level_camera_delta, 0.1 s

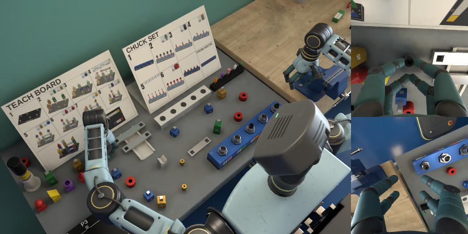R 466 928 817, 0 100 0, -95 0 -30, 44, tips 19 -30 131, 19 30 131, -19 29 131, -19 -30 131. L -259 1091 599, 0 100 0, 75 0 66, 12, tips 19 14 130, 19 -15 130, -19 -5 130, -19 6 130. Base. Camera 1119, 0 82 57, 100 0 0

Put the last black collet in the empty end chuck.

R500500500t500500500i500499500m500500500r500500500 L501478500500500500488t500490496i500516493m500514492r500486492 B500500500
